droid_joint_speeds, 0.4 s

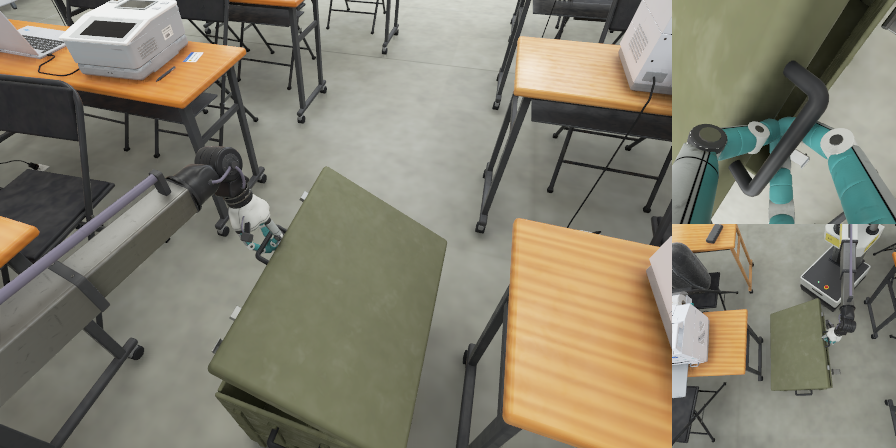R joints -36 191 195 -16 -88 -99, 766 437 651, 20 -20 -96, -68 68 -28, 0, tips 0 -11 143, 5 -2 145, -4 -1 145. Torso joints 407. Camera 691 -159 1352, 27 62 -74, 90 -43 -4

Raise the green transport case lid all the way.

[0.00, 0.001, 0.001, -0.01, 0.00, 0.00, 1.00, 0.000, -0.055, 0.031, 0.069, 0.037, 0.060, -0.068, 0.035, 0.061, 0.064]
